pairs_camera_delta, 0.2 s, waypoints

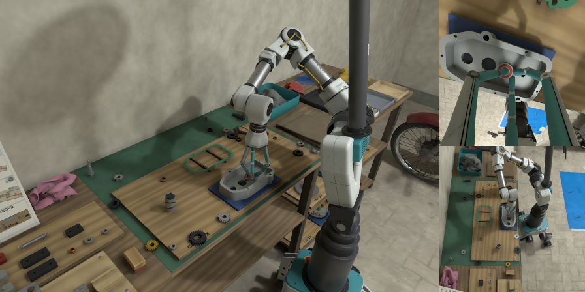R 130 107 1308, -3 83 56, 84 -28 46, 7, tips 0 -13 200, 7 4 199, -8 5 199. Base. Camera 872, 3 -83 -56

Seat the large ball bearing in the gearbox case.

position x=+0 y=-4 z=-2 grip=-7 thumb thumb_x=+0 thumb_y=+13 thumb_z=-4 index index_x=-7 index_y=-10 index_z=-4 middle middle_x=+8 middle_y=-11 middle_z=-4 | base forward=+0 left=+0 turn_left=+0.0
